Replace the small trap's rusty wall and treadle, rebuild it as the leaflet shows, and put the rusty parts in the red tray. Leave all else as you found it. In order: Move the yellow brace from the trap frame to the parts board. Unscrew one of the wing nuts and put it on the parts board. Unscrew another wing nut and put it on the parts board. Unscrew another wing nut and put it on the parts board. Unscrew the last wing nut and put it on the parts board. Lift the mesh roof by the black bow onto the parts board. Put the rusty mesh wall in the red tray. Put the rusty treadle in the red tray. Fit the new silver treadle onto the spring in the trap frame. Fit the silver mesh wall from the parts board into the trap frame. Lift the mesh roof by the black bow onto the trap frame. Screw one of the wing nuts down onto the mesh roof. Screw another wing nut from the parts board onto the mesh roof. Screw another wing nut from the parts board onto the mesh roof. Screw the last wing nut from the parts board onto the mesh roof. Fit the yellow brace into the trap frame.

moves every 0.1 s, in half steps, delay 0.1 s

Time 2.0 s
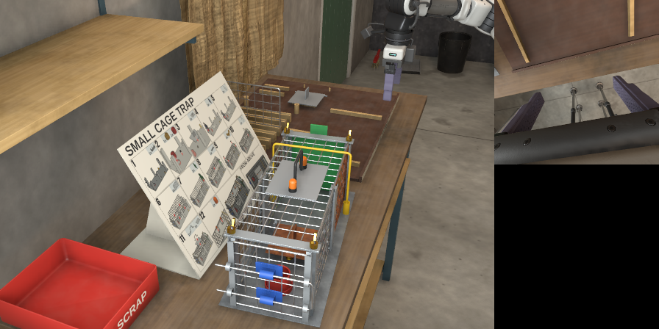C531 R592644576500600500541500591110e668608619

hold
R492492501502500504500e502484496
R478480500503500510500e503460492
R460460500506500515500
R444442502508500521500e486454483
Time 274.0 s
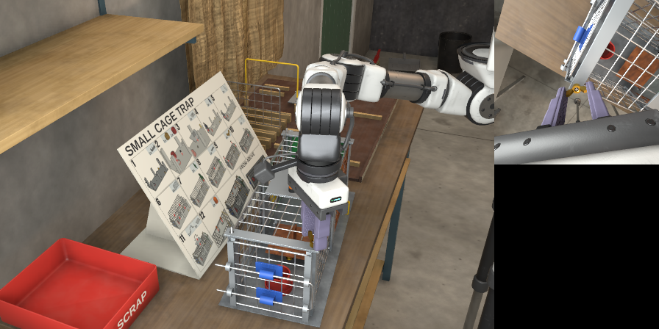C531 R524644423500600500463500593031e544607509

R500500500500500500515
R500500500500500500512
hold
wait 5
R500500500500504500500
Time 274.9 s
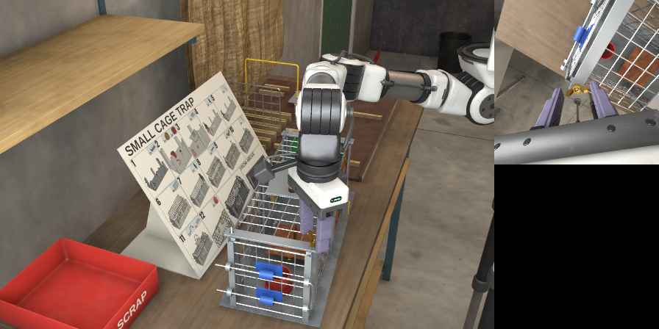C531 R524644423500600500463500593043e544607509

R500498500500524500500
R500498500500548500500
R500500500500576500500
R500500500500596500500
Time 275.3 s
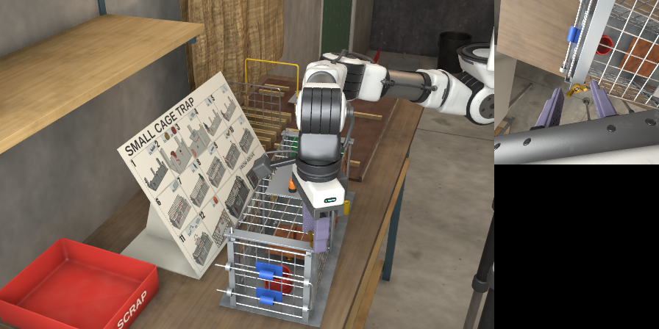C531 R524644423500600500485500599043e544606509

R500500500500608500500
R500500500500610500500
R500500500500610500500
R500500500500610500500
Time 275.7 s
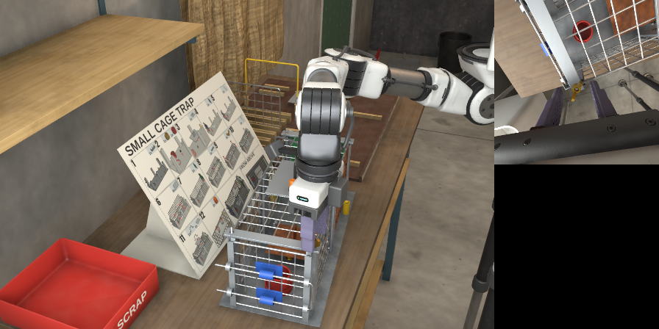C531 R524644423500600500556500583043e545604509

R500500500500610500500
R500500500500608500500
R500500500500608500500
R500500500500610500500e500494502
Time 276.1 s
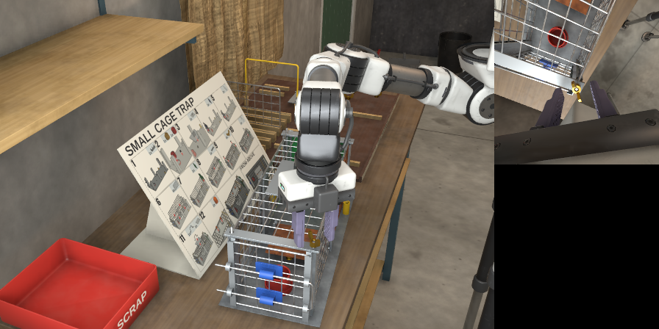C531 R524644423500600500598500520043e546602509

R500500500500610500500
R500500500500610500500
R500500500500610500500
R500500500500606500500
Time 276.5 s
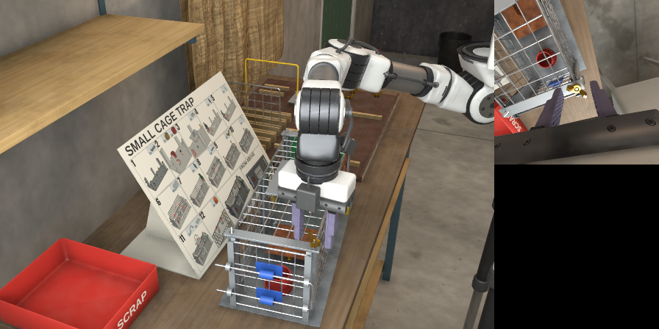C531 R524644423500600500584500445043e546600510

R500500500500590500500
R500500500500568500500
R500500500500538500500
R500500500
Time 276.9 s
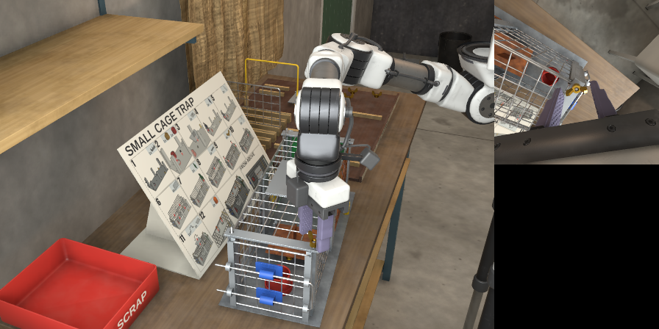C531 R524644423500600500540500408043e547597510

R500500500500502500500
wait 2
R500500500500500500460
R500500500500500500460
R500500500500500500460
hold
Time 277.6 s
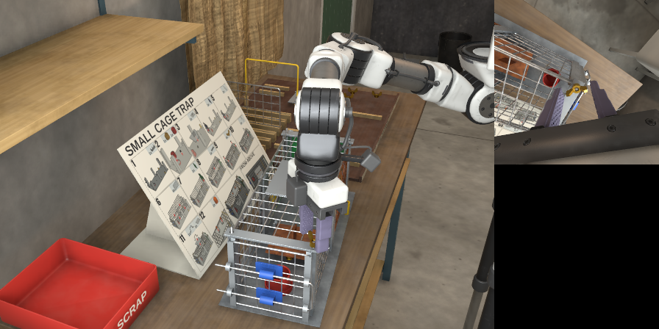C531 R524644423500600500537500407043e547597510

R500500500500500500466
hold
R500500500500496500500
R500500500500476500500
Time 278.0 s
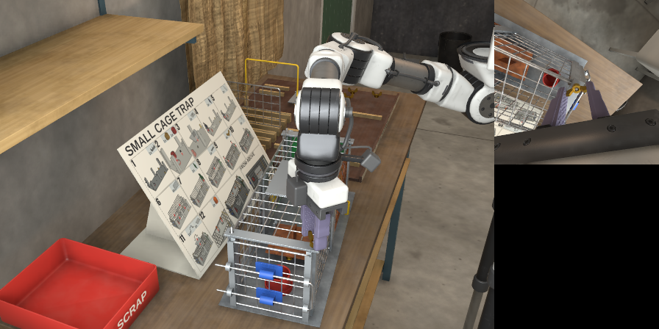C531 R524644423500600500537500407031e547597510

R500500500500450500500
R500498500500422500500
R500498500500404500500
R500498500500394500500
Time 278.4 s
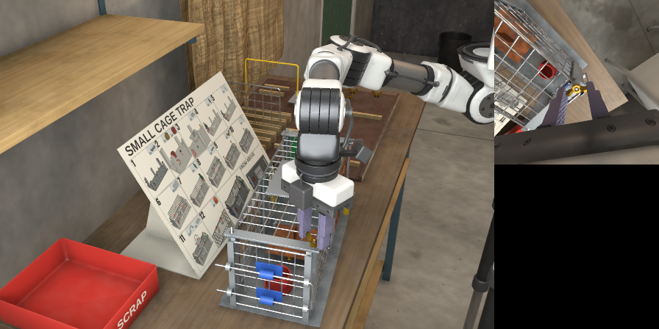C531 R524644423500600500571500430031e546598510

R500498500500390500500
R500498500500390500500
R500498500500390500500
R500498500500390500500
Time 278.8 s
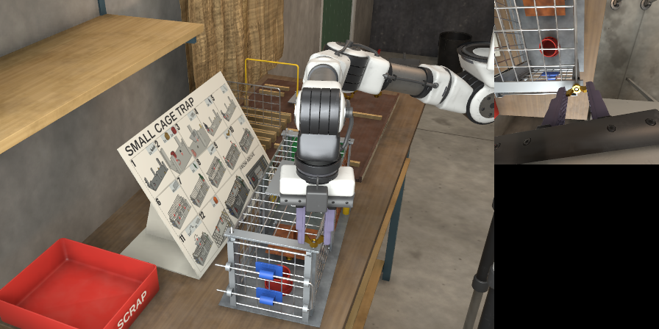C531 R524644423500600500600500499031e546601509

R500498500498390500500
R500498500498390500500
R500496500500390500500
R500496500500390500500
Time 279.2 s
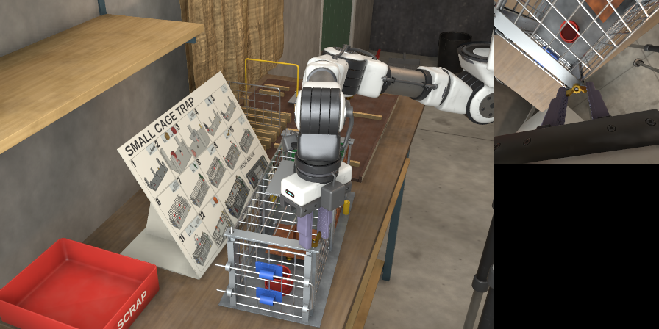C531 R524644423500600500572500569031e545604509

R500496500500392500500
R500496500500392500500
R500496500498394500500
R502498500500408500500
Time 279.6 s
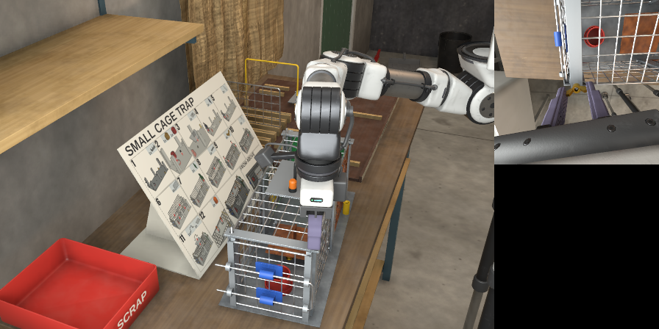C531 R524643423500600500503500600031e544605509

R500500500500430500500
R500500500500462500500
R500500500500486500500
hold
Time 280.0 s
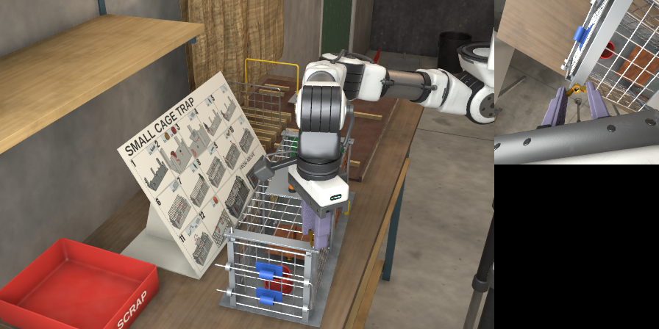C531 R524643423500600500463500593031e544606509

hold
hold
R500498500
R500494500
R500490500
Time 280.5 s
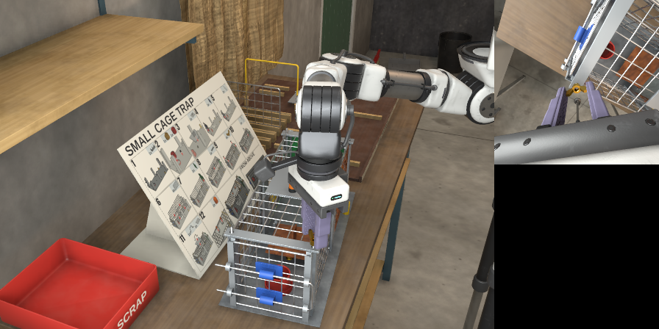C531 R524643423500600500462500593031e544606509

R500490500
R500490500
R498490500
R498492500
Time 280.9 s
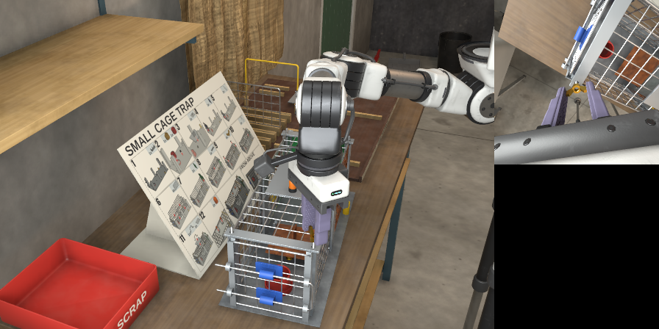C531 R524641423500600500462500593031e545605508

hold
hold
hold
R503482508500504500500
R506460519500508500500
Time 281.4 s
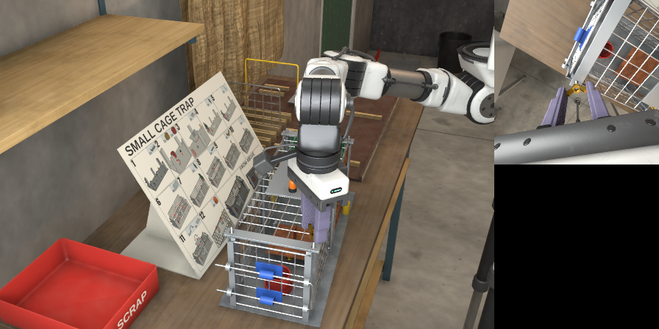C531 R524640423500600500463500593031e545605508

R512444541500512500500
R519442560500516500500
R522458576500524500500
R525478586500532498500
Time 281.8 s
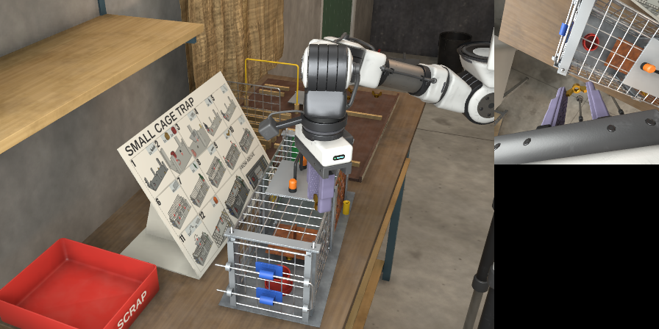C531 R527629433500600500472500596031e545600515

R528494595502534498500
R529500601502536498500
R529502603500536498500e503506604
R531500603500534498500
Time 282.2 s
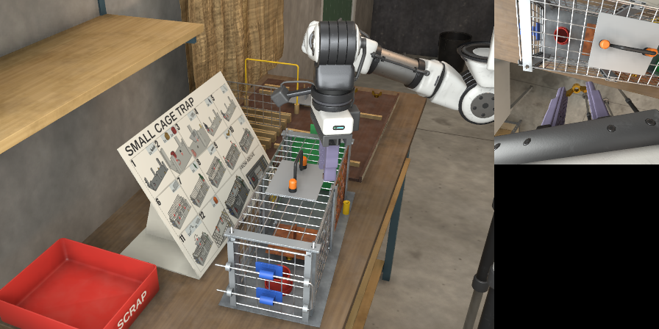C531 R533628452500600500496500600031e544598534

R533500603500534498500e530474609
R533500603502534500500
R533502603502536500500
R531506603500534498500
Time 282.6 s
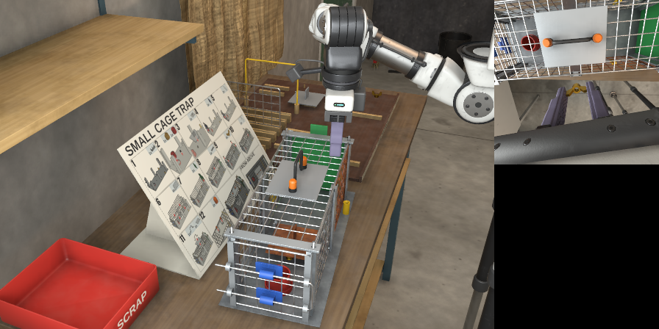C531 R539628473499600500520500598031e549595557

R531506603500534498500
R533504603500534498500
R533500599502536498500e562498592
R531500597502536498500
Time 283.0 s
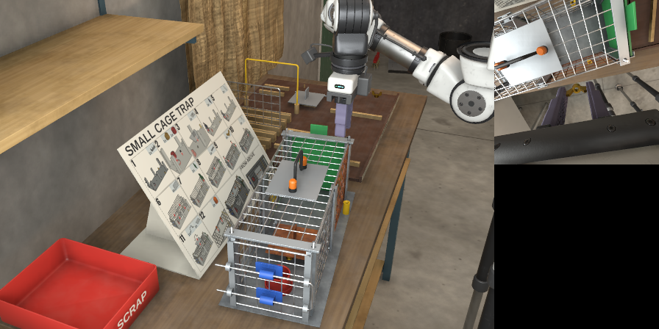C531 R546629494499600499543501590031e559596577

R531498599502534498500
R531498603500534500500
R532500607500534500500e604502585
R532502607500534498500e621492579
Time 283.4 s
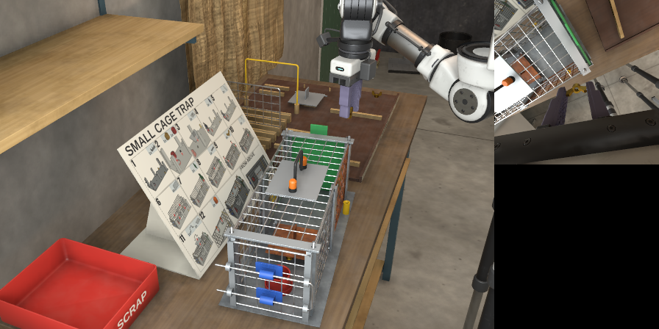C531 R553629514499600499564501577031e574597595

R534506607502536498500
R534512605502534500500e626508563
R531518603500532500500e632506552
R531518601500528500500e639500539
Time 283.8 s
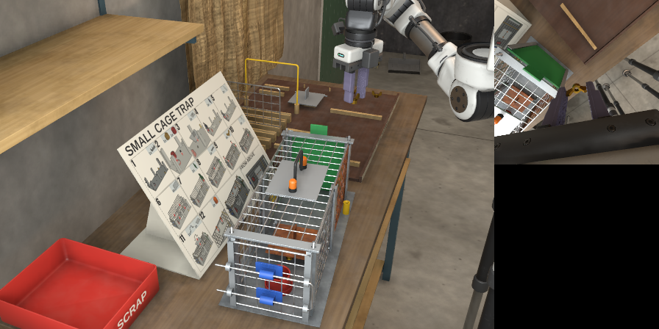C531 R560630536500600500580500559031e599598610

R533522599500526500500e636506528
R533526601502526498500e636504513
R533528601502526498500e633508504
R531526601502526500500e620516497
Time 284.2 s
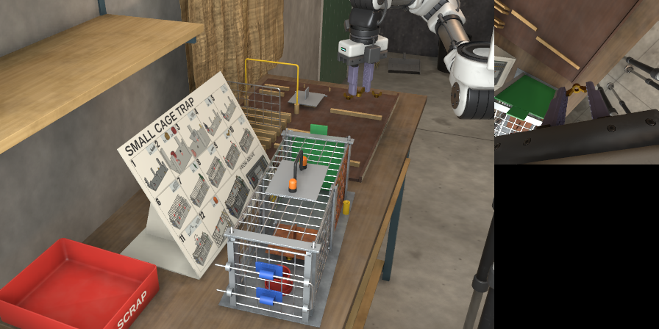C531 R567635557500600500590500543031e628599616

R531528599500526500500e615508487
R531530599500526500500e605508485
R533530597502526500500
R530530595502526500500e582514479
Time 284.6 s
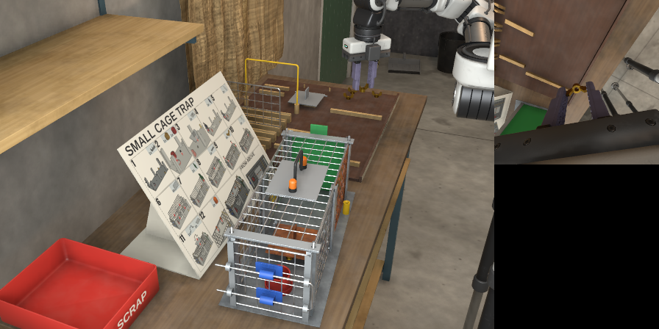C531 R574641577500600499597500525031e652601614

R530530595502526500500e577498469
R530528595502526500500
R532528595500526500500
R532532593500526500500
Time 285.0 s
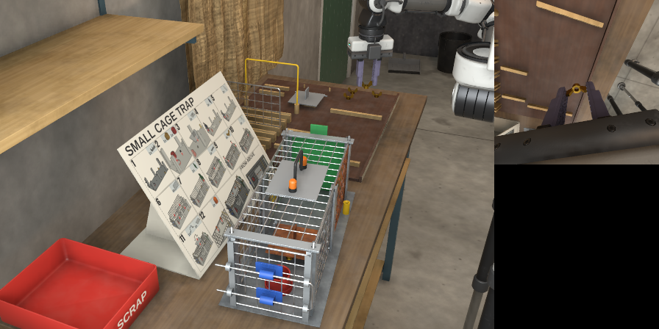C531 R580647596500600500600500507031e667603609

R532532595502528500500e539522486
R532532595502526500500
R531532597502526500500
R529532597502526500500
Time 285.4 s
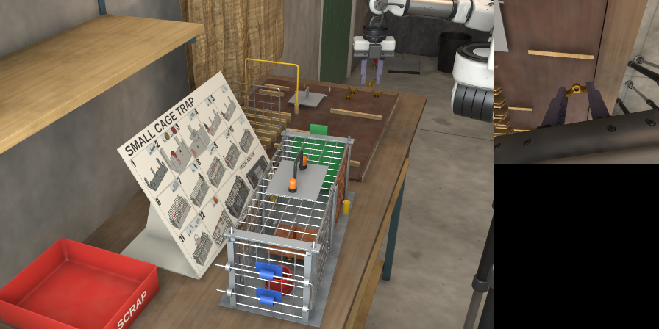C531 R587654616500600499599500488031e675609606

R531534597502528500500
R533540597500528500500
R532552589500524500500
R529560579502520500500
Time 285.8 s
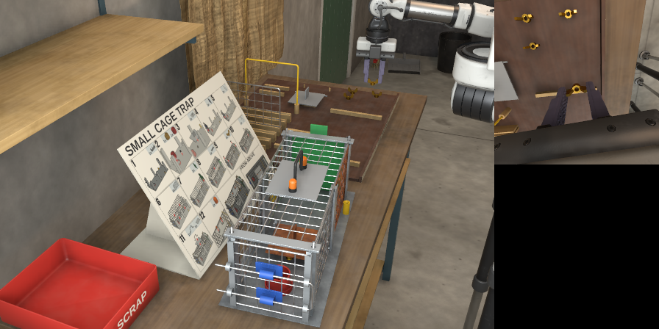C531 R594662636500600499595499469031e678613605

R521568562502516500500
R513568543502512500500
R504560522
R501544508
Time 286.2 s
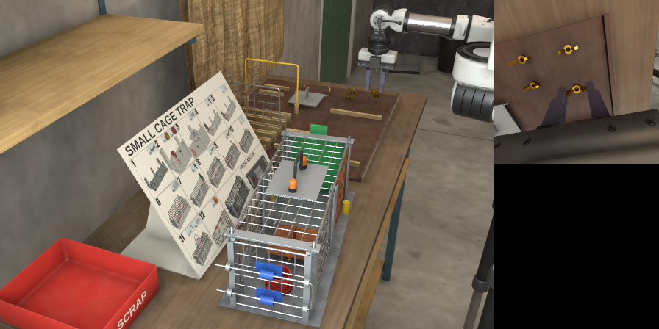C531 R599675647501600500591499459031e678620606

R500522500
hold
R500500500
R498500500
hold
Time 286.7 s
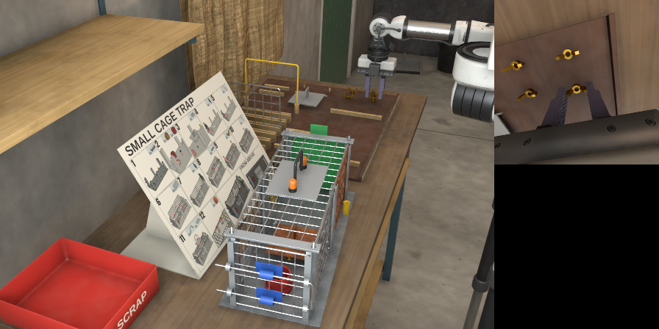C531 R599679648501600500591500459031e679623606

R500502500
R500504500
R500506502
R500506502
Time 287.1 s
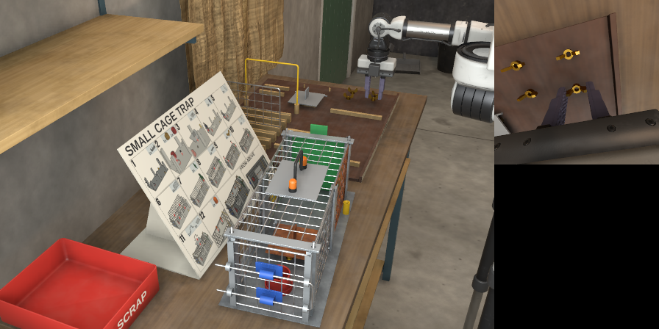C531 R599680648501600500591500459031e678623606

R500506502
R500504500
R500504500
R500504500
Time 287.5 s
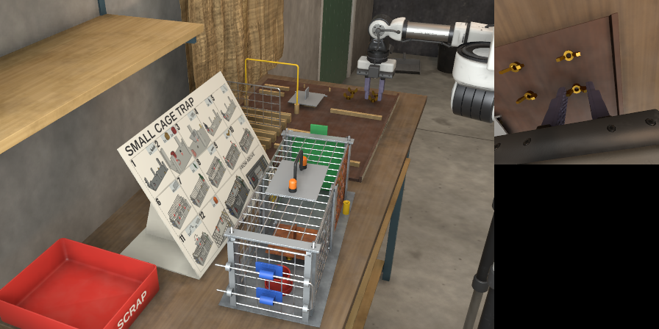C531 R599681648501600500591500459031e678624606

R500506500
hold
R500504500
R500504500
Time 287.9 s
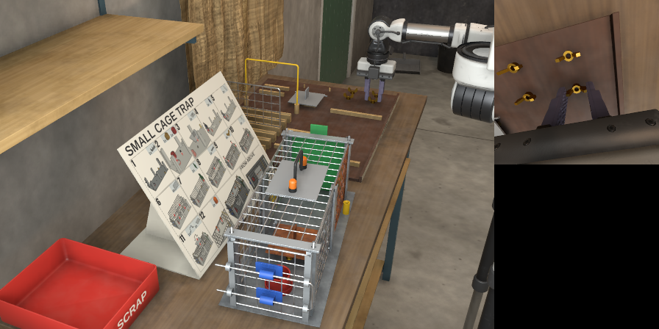C531 R599682648501600500591499459031e678624606

R500504500
R500500500
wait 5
R500500500500500500515
hold
hold
hold
hold
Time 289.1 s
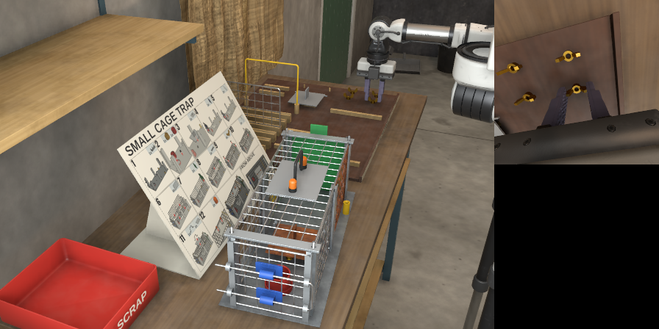C531 R599682648501600500591500459033e678624606

hold
hold
hold
R498478500
R498454498
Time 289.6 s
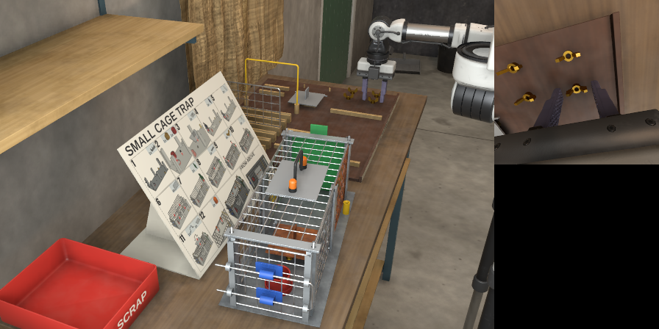C531 R599682648501600500591499459046e678624606

R495430489
R489420475
R478426450
R468440429498498500500
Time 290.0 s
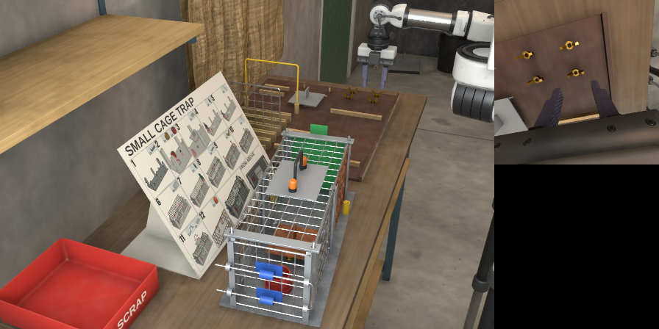C531 R597668645500600500591500459046e678618606

R463452416498496500500
R460458412
R460462412500498500500
R460462414500498500500
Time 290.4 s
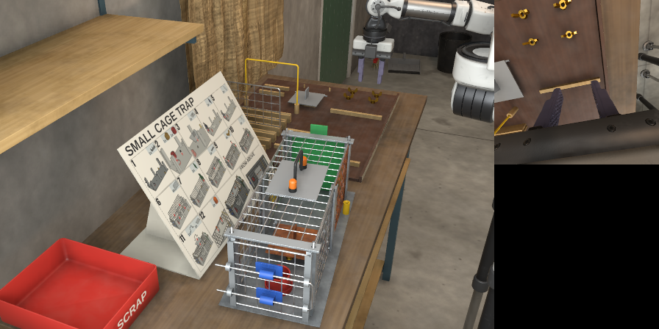C531 R589658627500600500592500461046e676611606

R460462412498496502500
R460460410
R462460408498496500500
R462460408
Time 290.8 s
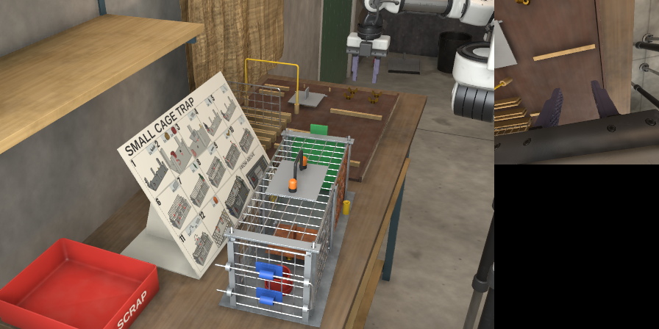C531 R581650609500600500593500463046e671605607

R460460410500498500500
R460458412500498500500
R460458412498496500500
R462460414
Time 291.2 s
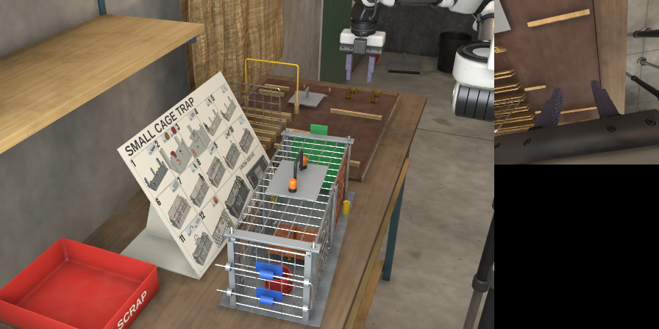C531 R573641591500600501594500465046e662597609

R460460412e429480512
R460460412500498500500
R458462412500496500500e416474505
R458462414e408484506
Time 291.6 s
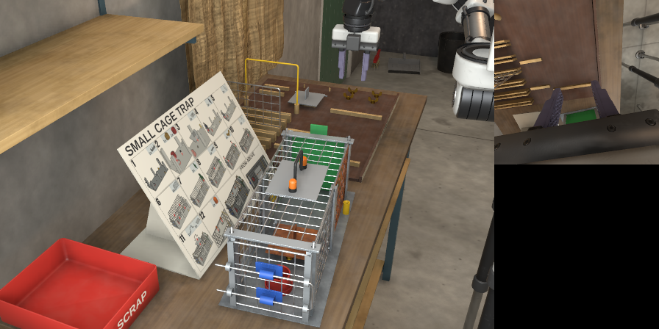C531 R564633573500600500594500467046e647590610

R460464414498496500500e404490504
R460468414e398494501
R460474410e396486489
R458482406e388496484
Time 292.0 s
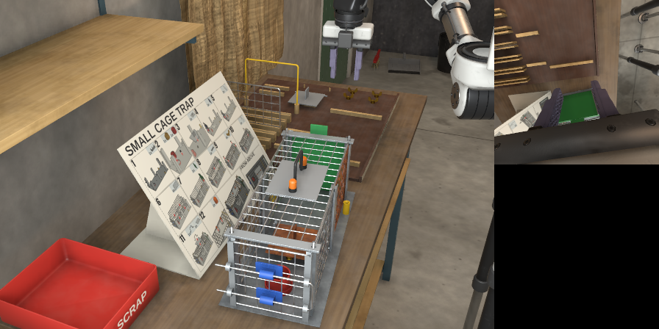C531 R556626555500600500595500469046e628587611

R457490404e381506479
R457494404e382506471
R459498404e387506462
R459500404e392504453
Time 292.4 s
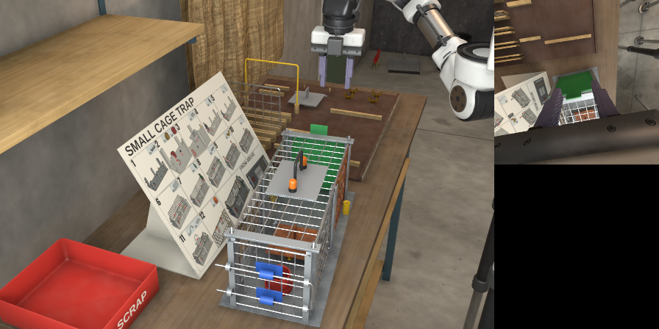C531 R547624536500600500595500469046e604586606

R459502404e401498444
R459500404e403506440
R461498404
R459498404e424492428
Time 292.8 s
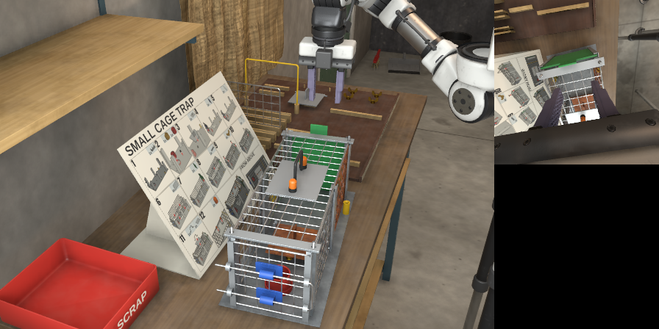C531 R539624516501600500595499469046e582586595

R458496406e423500424
R458498406e421516420
R457500404
R459500404
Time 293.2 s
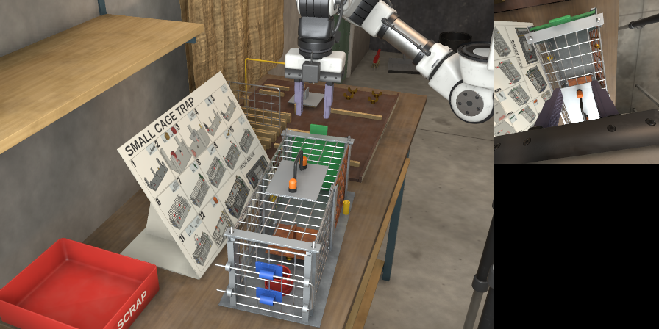C531 R530623497501600500595499469046e565587579

R466504409
R471510419
R477516440
R486514461
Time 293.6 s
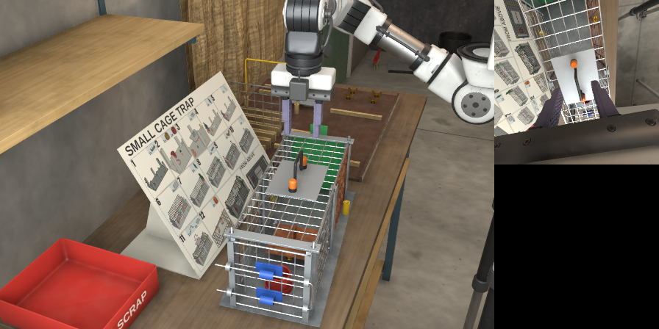C531 R523624479501600500595499469046e556586562

R494510483
hold
hold
hold
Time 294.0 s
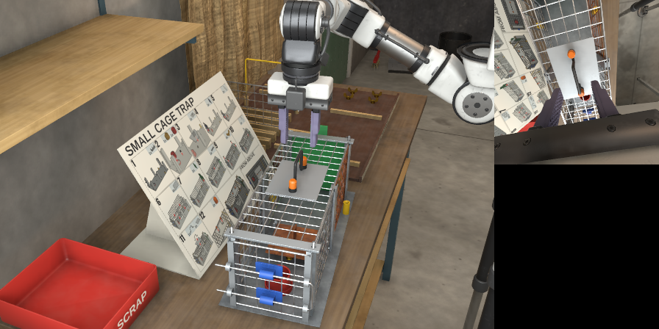C531 R522626475500600500595500469046e554587558

R500508500500498502479
R502518500
R502530502500500500500
R500538504
